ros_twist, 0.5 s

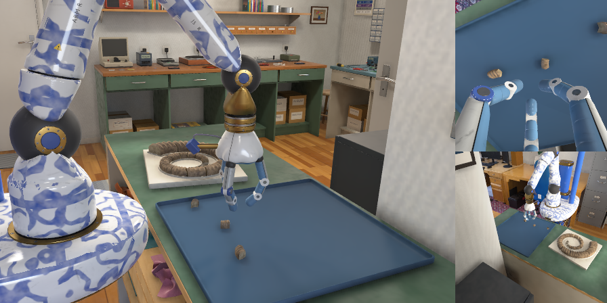R 410 -37 85, 1 1 -100, 77 63 1, 29, tips 0 -23 147, 19 11 147, -19 11 147. Base. Camera 78 -716 441, 39 86 -32, 91 -40 2

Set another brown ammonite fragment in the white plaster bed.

twist: {linear: {x: -0.051, y: -0.120, z: -0.060}, angular: {x: 0.01, y: 0.00, z: -0.32}}
gripper: {position: 0.029}
thumb: {thumb_x: 0.000, thumb_y: 0.000, thumb_z: 0.000}
index: {index_x: 0.000, index_y: 0.000, index_z: 0.000}
middle: {middle_x: 0.000, middle_y: 0.000, middle_z: 0.000}
cmd_vel: {linear: {x: 0.000, y: 0.000}, angular: {z: 0.000}}
